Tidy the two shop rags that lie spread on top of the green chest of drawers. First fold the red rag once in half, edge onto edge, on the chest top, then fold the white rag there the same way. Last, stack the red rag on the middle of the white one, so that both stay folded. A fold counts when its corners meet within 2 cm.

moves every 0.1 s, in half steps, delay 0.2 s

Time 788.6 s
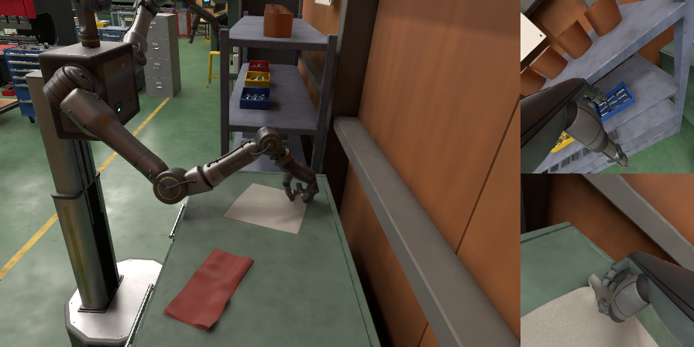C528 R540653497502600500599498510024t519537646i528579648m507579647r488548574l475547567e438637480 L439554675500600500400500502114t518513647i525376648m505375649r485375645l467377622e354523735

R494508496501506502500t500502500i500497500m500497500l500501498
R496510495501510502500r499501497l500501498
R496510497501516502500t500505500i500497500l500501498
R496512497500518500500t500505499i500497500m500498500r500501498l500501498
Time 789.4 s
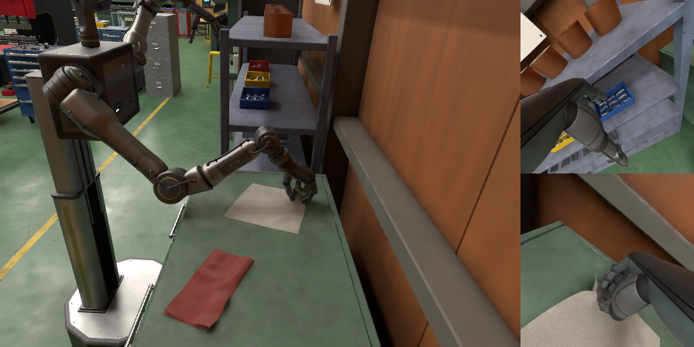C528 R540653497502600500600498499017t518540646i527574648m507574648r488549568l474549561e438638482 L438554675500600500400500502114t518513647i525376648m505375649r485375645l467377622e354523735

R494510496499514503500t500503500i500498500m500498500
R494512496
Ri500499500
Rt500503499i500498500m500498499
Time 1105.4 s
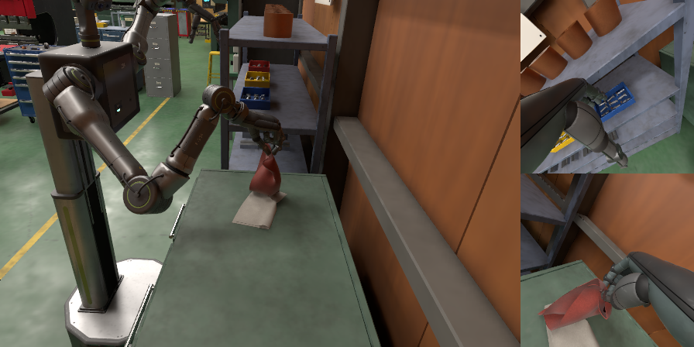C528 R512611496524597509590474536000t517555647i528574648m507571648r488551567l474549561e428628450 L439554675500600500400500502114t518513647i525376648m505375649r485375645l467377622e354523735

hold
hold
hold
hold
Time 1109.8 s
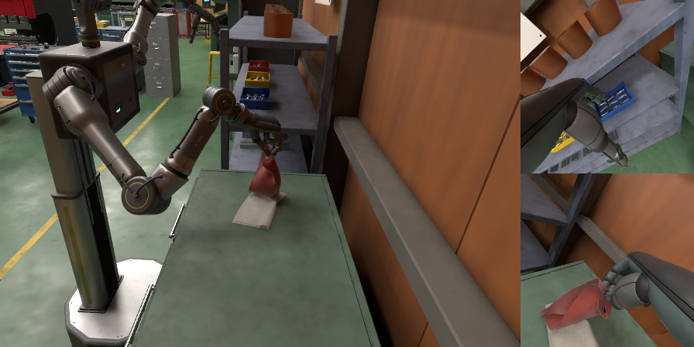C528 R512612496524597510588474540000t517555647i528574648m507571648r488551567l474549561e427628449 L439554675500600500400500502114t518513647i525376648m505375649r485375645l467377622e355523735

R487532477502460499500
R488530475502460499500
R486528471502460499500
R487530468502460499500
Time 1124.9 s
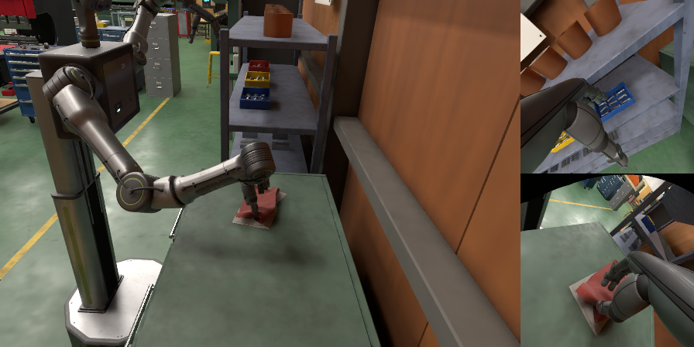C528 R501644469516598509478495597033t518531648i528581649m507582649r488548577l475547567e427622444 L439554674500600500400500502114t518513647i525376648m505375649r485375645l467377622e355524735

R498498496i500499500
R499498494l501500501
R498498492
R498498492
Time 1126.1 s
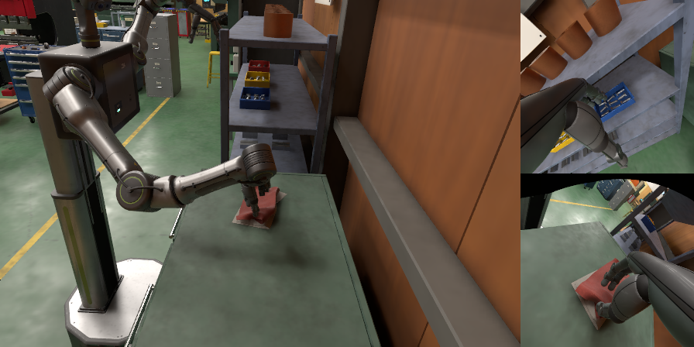C528 R502644466516598509478495597034t518529648i528581649m507581649r488548579l475547570e427621443 L439554674500600500400500502114t518513647i525376648m505375649r485375645l467377622e355524735

hold
hold
R498484501501504502500
R499470503500508504500
R501454511499516507500
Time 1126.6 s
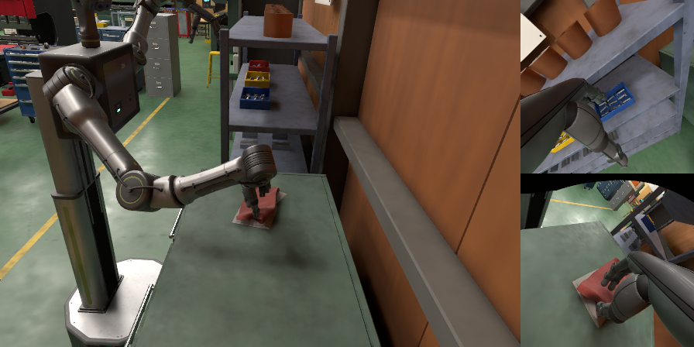C528 R502644465516598509478495597034t518529648i528581649m507581649r488548579l475547570e427621443 L439554674500600500400500502114t518513647i525376648m505375649r485375645l467377622e355524735

R502452519499522507500
R506458526498530510500
R507468530498536510500
R509476533498540510500
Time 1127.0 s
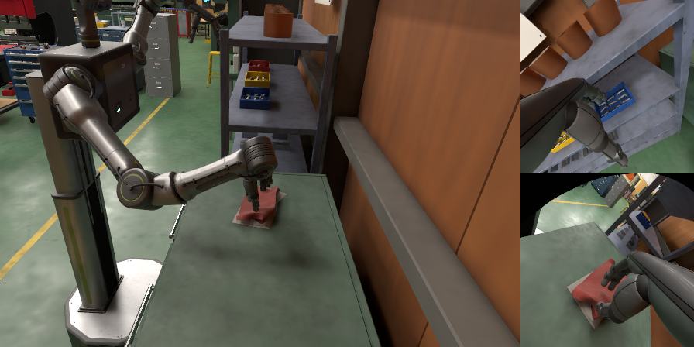C528 R502639467513599507485495599034t518529648i528581649m507581649r488548579l475547570e428619443 L439554674500600500400500502114t518513647i525376648m505375649r485375645l467377622e355524735

R511480537498540510500
R512480539498540510500
R512480541499540512500
R511480537498536510500
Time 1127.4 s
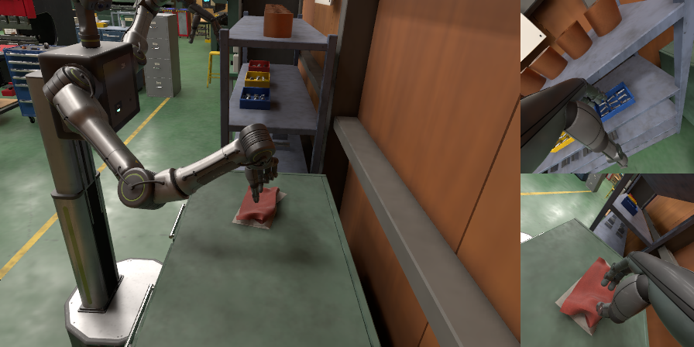C528 R504634472508600503507496600034t518529648i528581649m507581649r488548579l475547570e428619443 L439554674500600500400500502114t518513647i525376648m505375649r485375645l467377622e355523735

R508484532497532508500
R504486522498524505500
R503490516500516504500
hold
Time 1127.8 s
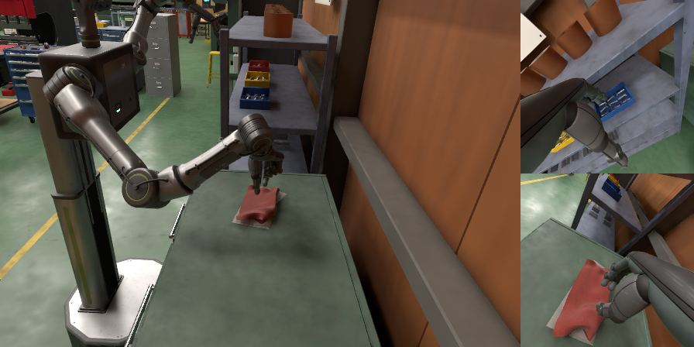C528 R506631478502600501529499596034t518529648i528581649m507581649r488548579l475547570e430620446 L439554675500600500400500502114t518513647i525376648m505375649r485375645l467377622e354523735

R499498503501504502500
hold
hold
hold
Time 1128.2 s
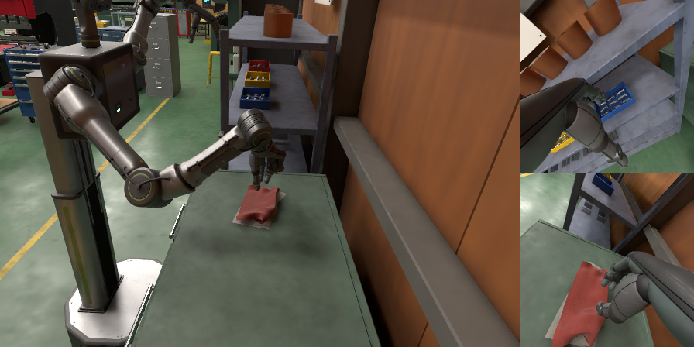C528 R507630480500600500536500593034t518529648i528581649m507581649r488548579l475547570e431620447 L439554675500600500400500502114t518513647i525376648m505375649r485375645l467377622e355524735

R490502502497498488500
R480506505494496478500
R470512507491492467500
R465514510490492460500
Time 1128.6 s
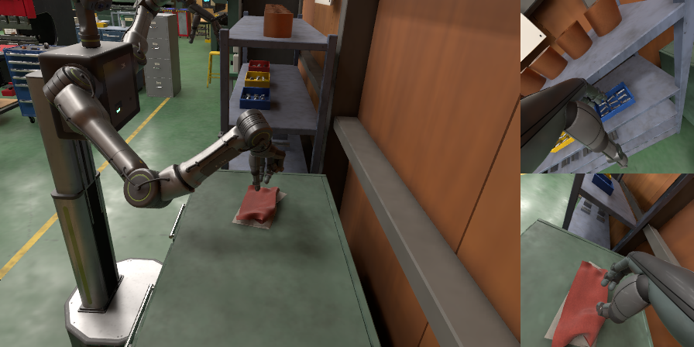C528 R507631481503600500536499593034t518530648i528581649m507581649r488548579l475547570e430621447 L439554675500600500400500502114t518513647i525376648m505375649r485375645l467377622e355524735

R463518511489490457500
R463520511488490455500
R463522511488490455500
R463522511489490454500
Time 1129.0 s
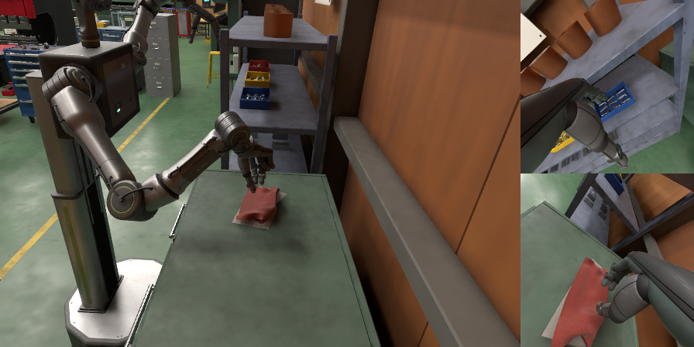C528 R502633482525597494531498595034t518529648i528581649m507581649r488548579l475547570e421628442 L439553674500600500400500502114t518513647i525376648m505375649r485375645l467377622e355524735

R463524511489490454500
R463522511489490454500
R465524510489490454500
R465524510488490455500
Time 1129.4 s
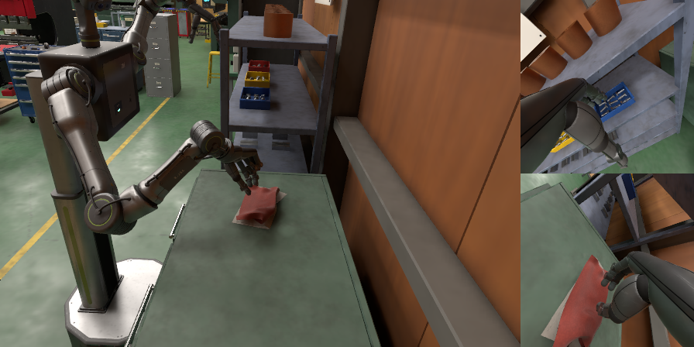C528 R498637484550586489525498597034t518529648i528581649m507581649r488548579l475547570e407636437 L439554675500600500400500502114t518513647i525376648m505375649r485375645l467377622e355523735

R467524509489490457500
R468522508489492459500
R474518506493492466500
R480512505494494474500
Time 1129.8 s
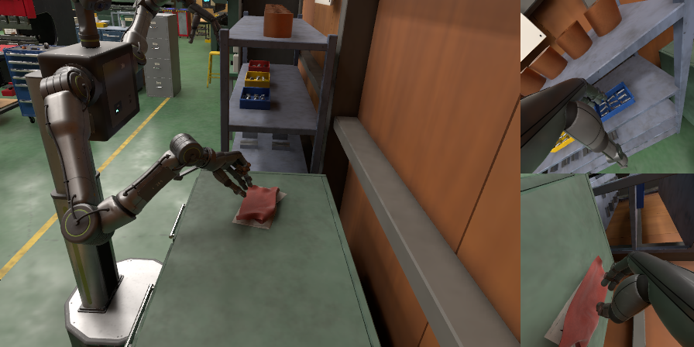C528 R493640485571569487519499598034t518529648i528581649m507581649r488548579l475547570e391643435 L439554675500600500400500502114t518513647i525376648m505375649r485375645l467377622e354523735

R486508504497496484500
hold
hold
hold
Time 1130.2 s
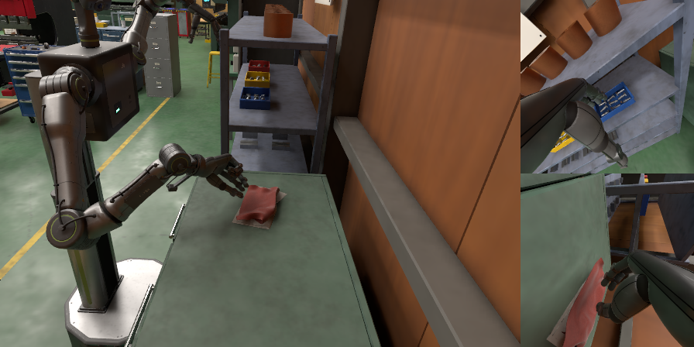C528 R491642486581558487516500599034t518529648i528581649m507581649r488548579l475547570e381648435 L439554675500600500400500502114t518513647i525376648m505375649r485375645l467377622e354523735

R497500495504492500500
R498500490510482502500
R499504485516474501500
R500504482521468501500
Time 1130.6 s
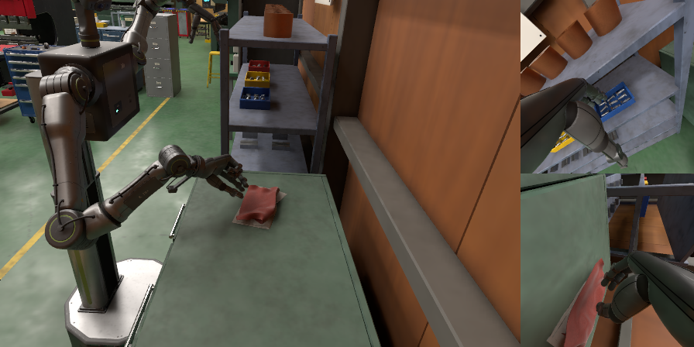C528 R491642486581557489514499599034t518530648i528581649m507581649r488548579l475547570e380649435 L439554675500600500400500502114t518513647i525376648m505375649r485375645l467377622e354523735

R500506482522466501500
R502504481522464501500
R502504481521466501500
R501504484521468501500
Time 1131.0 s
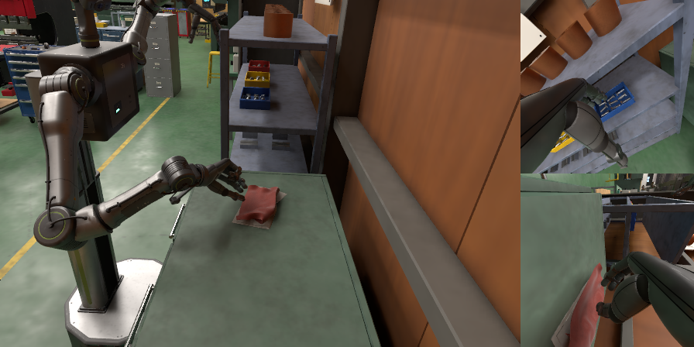C528 R491643485581558511495488599034t518530648i528581649m507581649r488548579l475547570e378643429 L439554674500600500400500502114t518513647i525376648m505375649r485375645l467377622e355523735

R501504488518472500500
R500502491513478500500
hold
R499498498503494501500
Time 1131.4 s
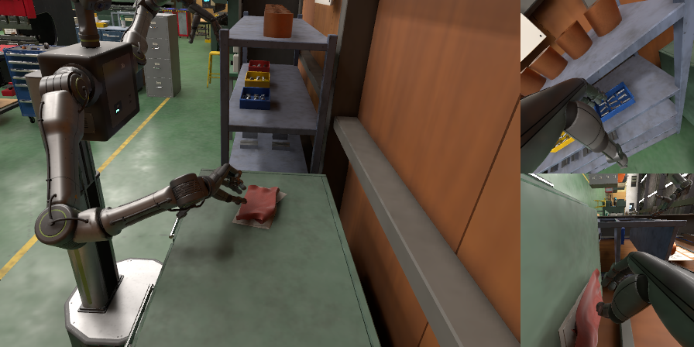C528 R491644483576556532477477595034t518530648i528581649m507581649r488548579l475547570e380640427 L439554674500600500400500502114t518513647i525376648m505375649r485375645l467377622e355523735

hold
hold
hold
R498490492503504507500
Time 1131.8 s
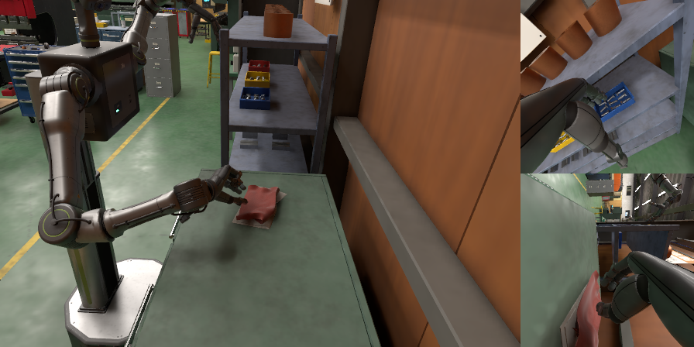C528 R492644483575556536473475593034t518530648i528581649m507581649r488548579l475547570e382640428 L439554674500600500400500502114t518513647i525376648m505375649r485375645l467377622e354523735

R501482484505510515500
R506470471507516525500
R509462463509518533500
R514458454511520537500
R516462450512522539500
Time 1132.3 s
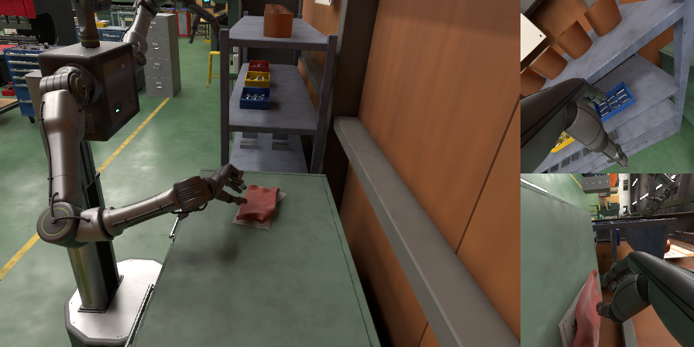C528 R492642481572560535480471593034t518530648i528581649m507581649r488548579l475547570e383637426 L439554674500600500400500502114t518513647i525376648m505375649r485375645l467377622e354523735

R518474454517522536500
R518486458524522533500
R519496460529522528500
R520502458531522528500
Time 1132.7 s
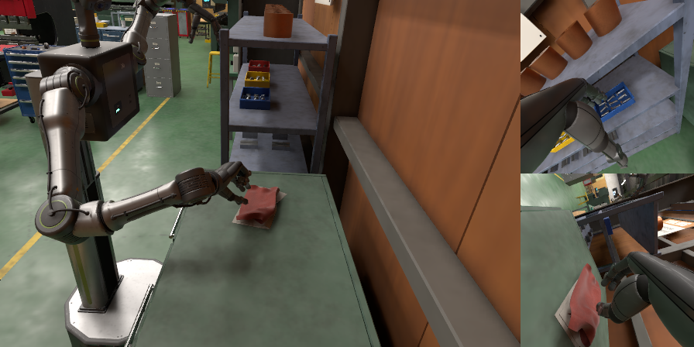C528 R494637473561573531498462592034t518530648i528581649m507581649r488548579l475547570e386630422 L439554674500600500400500502114t518513647i525376648m505375649r485375645l467377622e355523735

R521506455531520528500
R522508457531520528500
R522508459531520528500
R522510461530520526500
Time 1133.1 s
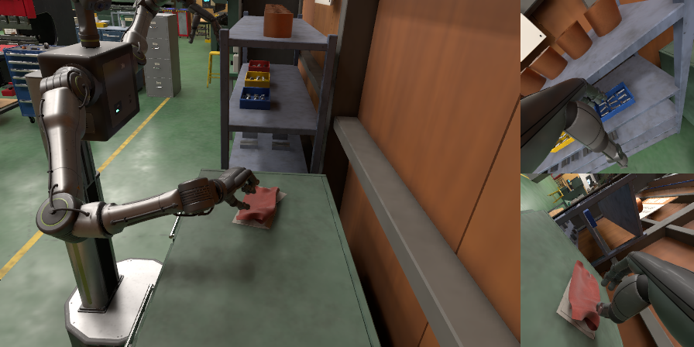C528 R498637466553576538517447583034t518530648i528581649m507581649r488548579l475547570e387629422 L439553674500600500400500502114t518513647i525376648m505375649r485375645l467377622e355523735

R521514466527520525500
R520522473524518522500
R520532486516512515500
R518540500
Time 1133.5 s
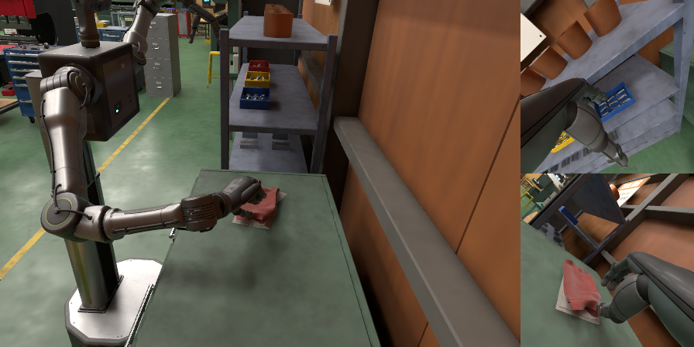C528 R501639460545577546535438570034t518530648i528581649m507581649r488548579l475547570e390629423 L439554674500600500400500502114t518513647i525376648m505375649r485375645l467377622e355523735

R513536509
R509526509
R503512505
R499504503
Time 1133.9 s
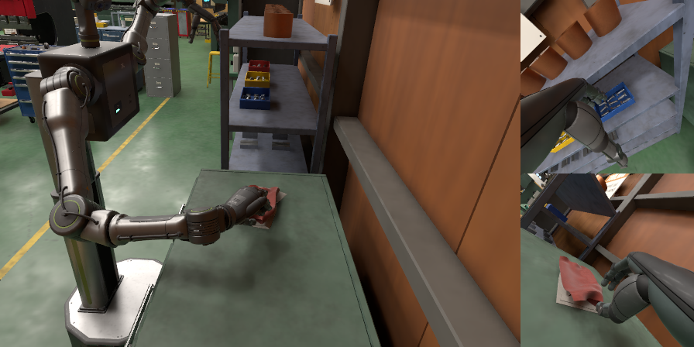C528 R505645458542576550542435563034t518530648i528581649m507581649r488548579l475547570e392632426 L439553674500600500400500502114t518513647i525376648m505375649r485375645l467377622e354523735

hold
hold
hold
R503498505
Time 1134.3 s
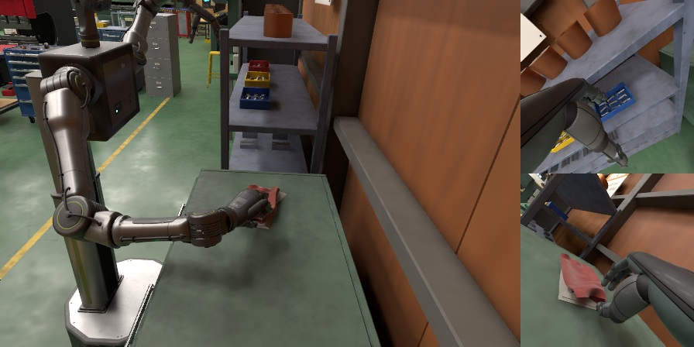C528 R505647459542576549542435564034t518530648i528581649m507581649r488548579l475547570e393633427 L439553674500600500400500502114t518513647i525376648m505375649r485375645l467377622e354523735

R507498510
R512498512
R514500516
R516500515498498501500
R517498517
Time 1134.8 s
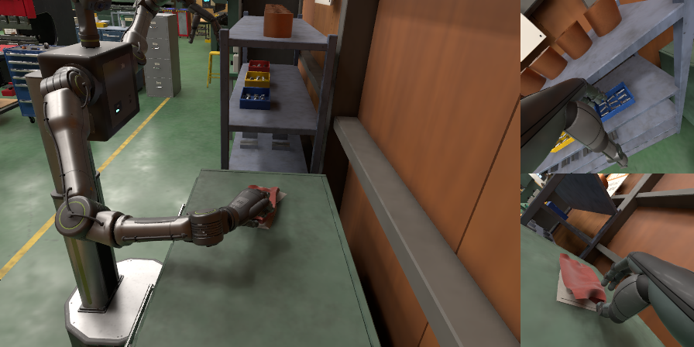C528 R507647460542576549542435564034t518530648i528581649m507581649r488548579l475547570e394634428 L439554674500600500400500502114t518513647i525376648m505375649r485375645l467377622e354523735

R513496514
R510498511
R503498507
hold
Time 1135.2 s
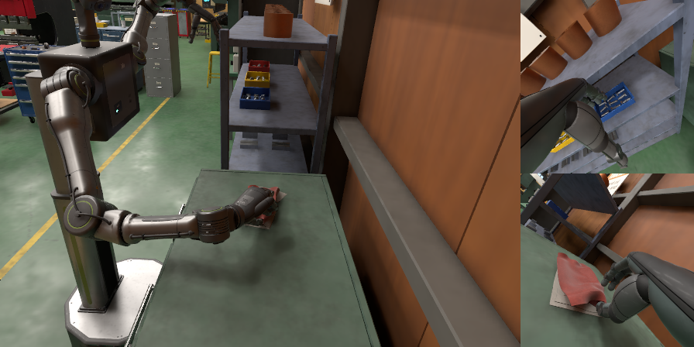C528 R510647463542577549542436564034t518530648i528581649m507581649r488548579l475547570e398634430 L439554674500600500400500502114t518513647i525376648m505375649r485375645l467377622e354523735

hold
hold
R504498503499502498500
R507496506
R513496505
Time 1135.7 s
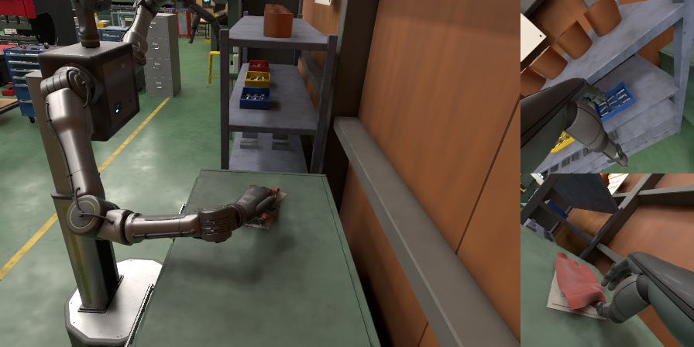C528 R510647464542577549542436564034t518530648i528581649m507581649r488548579l475547570e399634431 L439553674500600500400500502114t518513647i525376648m505375649r485375645l467377622e354523735

R516494501
R518496496
R517496494
R515496491
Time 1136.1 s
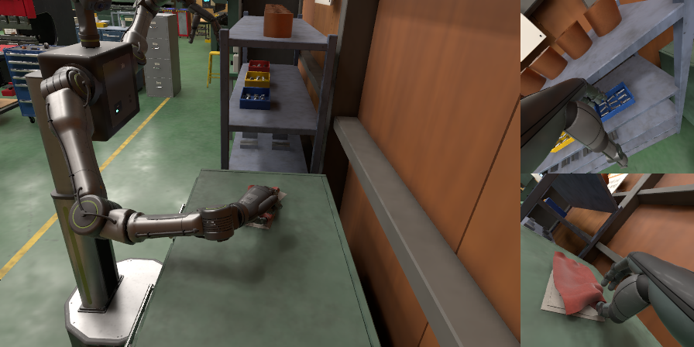C528 R513647464543577548542436564034t518530648i528581649m507581649r488548579l475547570e400635432 L439554674500600500400500502114t518513647i525376648m505375649r485375645l467377622e355523735

R515496491
R513496490
R512498492
hold
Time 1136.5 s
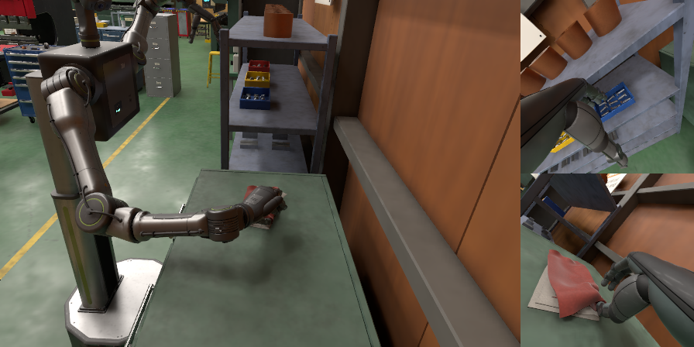C528 R516647463542576548542436564034t518530648i528581649m507581649r488548579l475547570e404633433 L439554674500600500400500502114t518513647i525376648m505375649r485375645l467377622e354523735

hold
hold
hold
hold
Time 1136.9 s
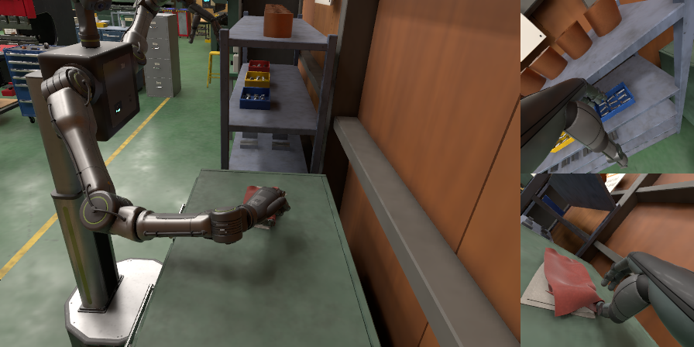C528 R518647462543577548542436564034t518530648i528581649m507581649r488548579l475547570e406632434 L439553674500600500400500502114t518513647i525376648m505375649r485375645l467377622e355523735

R496500497t500504500i500496500m500496500
R496500495t500505500i500495500m500495500
R495502494t500505500i500495500m500494500
R493502494t500505500i500494500m500494500
R493504494t500504500i500495500m500494500
R494504496t500504500i500494500m500494500
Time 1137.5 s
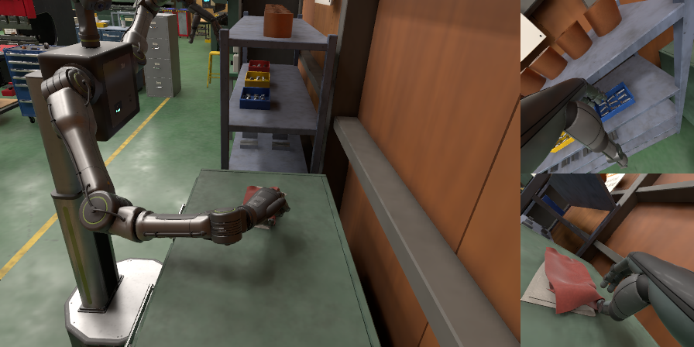C528 R517647461543577548542436564023t518535648i528576649m507576649r488548579l475547570e406632433 L439554674500600500400500502114t518513647i525376648m505375649r485375645l467377622e355523735

R494504496t500504500i500494500m500494500
R494502496t500505500i500494500m500494500
R495502494t499505500i500494500m500494500
R495502494t499505500i500494500m500494500
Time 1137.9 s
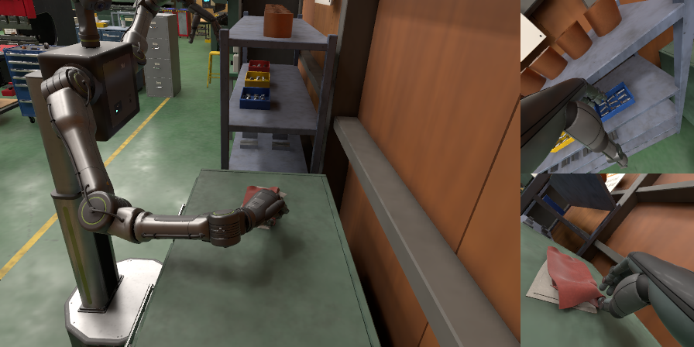C528 R517648460543577548542436564010t518540648i528568650m507568650r488548579l475547570e405632433 L439553674500600500400500502114t518513647i525376648m505375649r485375645l467377622e355523735

Rt500505500i500494500m500494500
Rt500505500i500493499m500494500
Rt500505500
Rt500507500m500497499
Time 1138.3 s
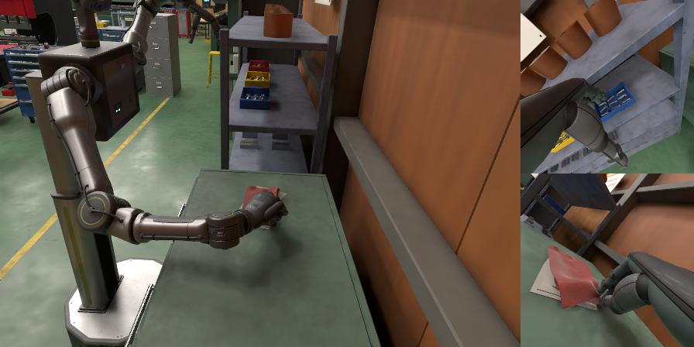C528 R516649459543577548542436564000t518545648i529562650m507561650r488548579l475547570e405632433 L439553674500600500400500502114t518513647i525376648m505375649r485375645l467377622e355523735

Rt500508499
Ri498496498m500498498
Rt501512496i497493498m500495498r500500498l500500499
Rt502517493i496490496m499493496r500500496l500500497
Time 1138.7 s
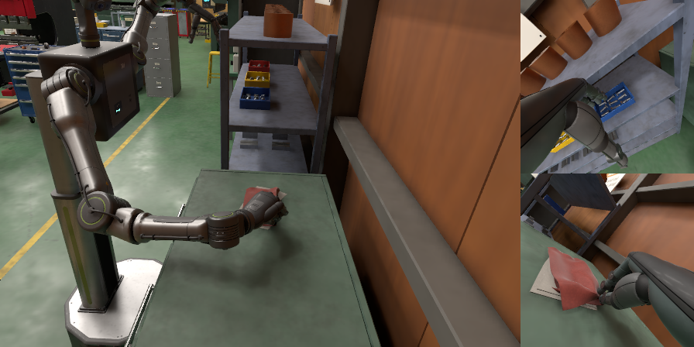C528 R516649459543577548542436564000t517547650i530560650m508558650r488548579l475547570e405632433 L439554674500600500400500502114t518513647i525376648m505375649r485375645l467377622e355523735

Rt502518493i496489496m499492496
Rr500500496l501501497
Rr500500497l501501497
Rr500500497
